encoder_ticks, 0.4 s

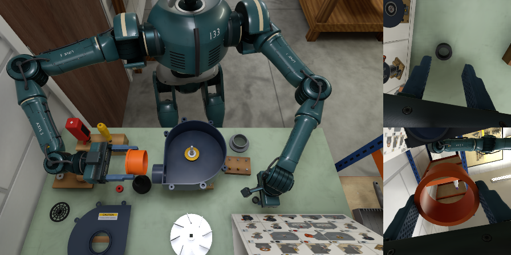R joints 103 76 -122 96 12 63 -112, 454 -249 1044, 18 98 1, -98 18 0, 74. L joints 82 24 -98 64 -92 77 -59, 571 158 813, 0 0 -100, -98 18 0, 43. Torso joints 357. Base. Camera 704 -116 1635, -49 8 -87, 18 98 -1
3221,2910,660,3137,2187,2764,773,74,2982,2318,936,2779,1002,2927,1377,43,357,0,0,2048

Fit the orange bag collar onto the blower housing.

3107,2875,664,3084,2225,2792,659,64,2982,2318,936,2779,1002,2927,1377,43,357,0,0,2048
